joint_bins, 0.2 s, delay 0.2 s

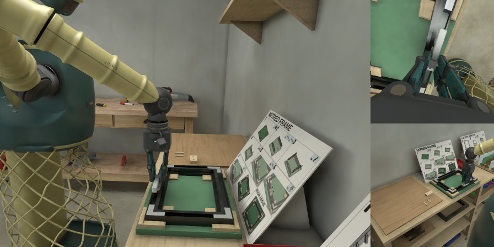R joints 141 53 20 116 -72 -57 -56, 637 -394 946, 0 0 -100, -100 -10 0, 20. Torso joints 653. Camera 814 -1078 1294, -13 96 -25, 99 14 3

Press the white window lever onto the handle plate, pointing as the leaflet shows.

128 128 128 128 128 128 128 77 128
